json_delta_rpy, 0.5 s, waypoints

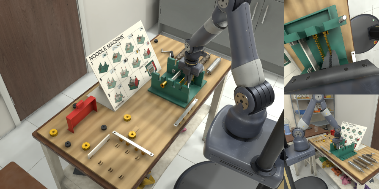R 382 -199 842, 1 -1 -100, -100 10 -1, 4. Base. Camera 47 876 1791, 35 -63 -69, -87 -50 1

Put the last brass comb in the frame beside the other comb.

{"arm": {"position": {"x": -0.9, "y": 0.1, "z": -15.1}, "rotation": {"roll": 0.1, "pitch": 0.7, "yaw": 0.2}, "grip": 0.00}, "base": {"forward": -0.1, "left": 0.0, "turn_left": 0.0}}
